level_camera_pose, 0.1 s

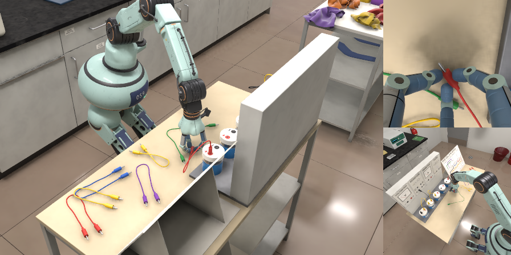R 20 964 1124, 0 100 0, 34 0 -94, 14, tips 0 -15 145, 14 8 145, -12 6 144. Base. Camera 984, 1 61 79, 100 -2 0
R505741531500600500534500406014t500500500i500500500m500500500 B500500500

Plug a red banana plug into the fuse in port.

R506741533500600500521500402000t500504498i492494495m505500498
